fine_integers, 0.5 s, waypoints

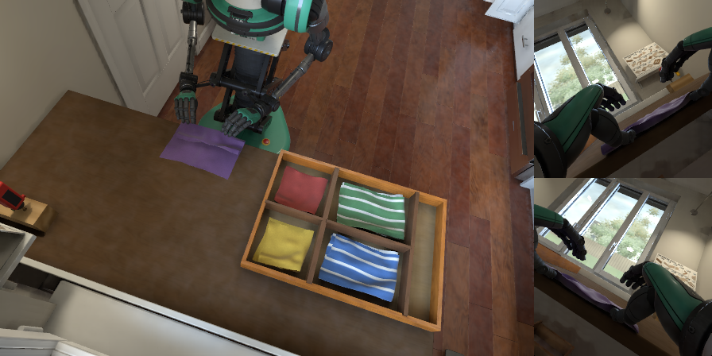R 439 -74 776, 81 38 -45, 43 15 89, 56, tips 15 11 124, 21 82 125, 4 82 125, -12 82 121, -28 85 109. L 438 67 776, 81 -37 -46, -43 15 -89, 55, tips 15 -12 124, 21 -82 125, 4 -82 125, -12 -83 122, -27 -85 109. Base. Camera 1098 355 1764, -47 -8 -88, -30 95 7
43934,-7434,77593,12704,19143,12097,5590,1508,1129,12428,2109,8193,12544,368,8246,12516,-1218,8238,12124,-2773,8473,10907,43809,6740,77605,-12862,19067,-12007,5535,1506,-1166,12409,2098,-8183,12524,443,-8218,12497,-1210,-8277,12170,-2703,-8488,10878,0,0,0

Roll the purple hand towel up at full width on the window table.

44635,-7472,77652,13306,19706,11716,5570,1473,1140,12424,2103,8143,12544,369,8259,12518,-1215,8253,12125,-2760,8447,10907,44409,6715,77643,-13417,19590,-11645,5553,1508,-1147,12408,2096,-8153,12526,447,-8184,12497,-1207,-8292,12172,-2703,-8486,10880,9,-1,0
